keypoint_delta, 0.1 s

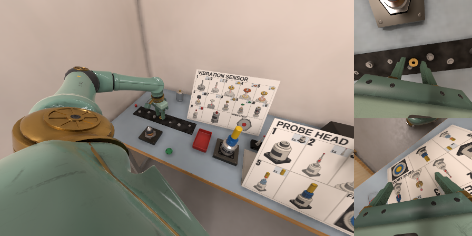R 516 296 80, 0 100 0, -71 0 71, 110. L -103 509 532, 0 100 0, -70 1 71, 40. Base. Head 48 45. Camera 546, 0 71 71, 100 0 0

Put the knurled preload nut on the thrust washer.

R500500500 L501504504501499501500499500 B500500500
